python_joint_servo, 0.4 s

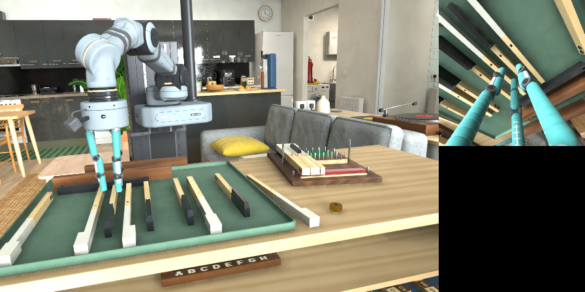R joints 0 35 59 53 -23 80 132, 620 -280 60, -1 1 -100, -17 -98 0, 31. Torso joints 720. Base. Camera 1402 -346 303, -89 40 -21, 41 91 -4
arm.servo_j([-0.007, 0.615, 1.036, 0.930, -0.400, 1.402, 2.309])
arm.gripper.move(0.031)
torso.move(0.720)
base.move(0.000, 0.000, 0.000)

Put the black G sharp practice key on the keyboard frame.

arm.servo_j([-0.019, 0.629, 1.036, 0.940, -0.394, 1.384, 2.311])
